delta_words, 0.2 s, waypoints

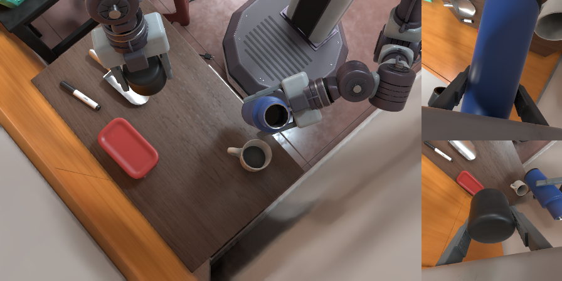R -120 745 225, 8 96 -26, 96 0 28, 71. L 93 932 192, -89 38 -26, 37 25 -89, 72. Camera 1178, 0 99 15, 100 0 0

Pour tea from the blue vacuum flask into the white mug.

R right 1 up 1 tipaway 0 close 9 L left 4 down 8 away 42 tipaway 8 cw 4 tipleft 2 close 10
